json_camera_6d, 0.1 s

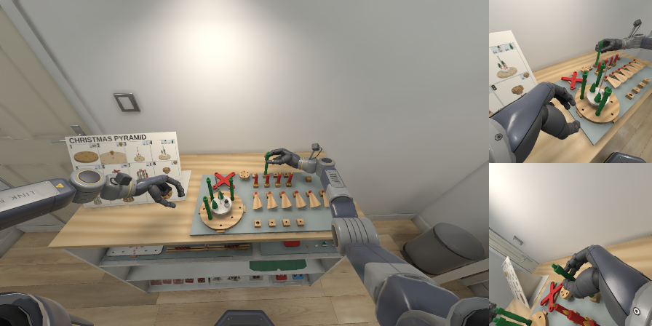R 109 -16 743, -97 25 -1, -17 -66 73, 11, tips 15 34 124, 24 60 125, 7 61 125, -10 41 58, -21 40 52. L -237 126 567, 55 71 43, -27 65 -71, 31, tips 15 -24 124, 24 -70 125, 6 -70 125, -10 -40 66, -21 -39 60. Base. Camera 614, 0 -74 -67
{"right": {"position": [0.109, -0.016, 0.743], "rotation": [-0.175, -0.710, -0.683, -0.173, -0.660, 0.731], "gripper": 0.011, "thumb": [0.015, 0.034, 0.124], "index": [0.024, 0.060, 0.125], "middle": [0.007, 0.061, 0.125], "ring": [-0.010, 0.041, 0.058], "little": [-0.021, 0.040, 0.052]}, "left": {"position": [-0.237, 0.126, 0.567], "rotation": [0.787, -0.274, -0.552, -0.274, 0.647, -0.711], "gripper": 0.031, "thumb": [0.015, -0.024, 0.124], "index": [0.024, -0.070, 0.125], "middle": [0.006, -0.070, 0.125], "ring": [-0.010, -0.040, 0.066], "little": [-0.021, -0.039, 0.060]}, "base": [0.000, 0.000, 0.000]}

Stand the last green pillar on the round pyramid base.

{"right": {"position": [0.110, -0.017, 0.741], "rotation": [-0.174, -0.710, -0.683, -0.174, -0.660, 0.731], "gripper": 0.000, "thumb": [0.017, 0.047, 0.120], "index": [0.023, 0.054, 0.124], "middle": [0.006, 0.054, 0.122], "ring": [-0.010, 0.042, 0.056], "little": [-0.021, 0.041, 0.051]}, "left": {"position": [-0.237, 0.125, 0.567], "rotation": [0.788, -0.274, -0.552, -0.273, 0.647, -0.711], "gripper": 0.031, "thumb": [0.015, -0.024, 0.124], "index": [0.024, -0.070, 0.125], "middle": [0.006, -0.070, 0.125], "ring": [-0.010, -0.041, 0.066], "little": [-0.021, -0.039, 0.060]}, "base": [0.000, 0.000, 0.000]}
